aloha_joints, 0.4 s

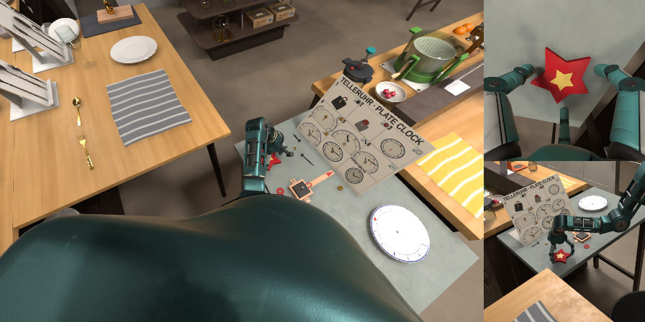R joints -18 22 83 -37 -88 -116, 526 74 32, 0 0 -100, -64 77 0, 107, tips 0 -62 153, 53 31 153, -54 31 153. Torso joints 751. Base. Camera 89 24 777, 44 18 -88, 38 -93 0
[-0.309, 0.380, 1.445, -0.638, -1.534, -2.024, 0.72, 0.000, -0.062, 0.153, 0.053, 0.031, 0.153, -0.054, 0.031, 0.153, 0.751, 0.000, 0.000, 0.000]

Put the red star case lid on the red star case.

[-0.314, 0.368, 1.422, -0.641, -1.508, -1.998, 0.67, 0.000, -0.058, 0.153, 0.049, 0.029, 0.153, -0.051, 0.029, 0.153, 0.751, 0.000, 0.000, 0.000]
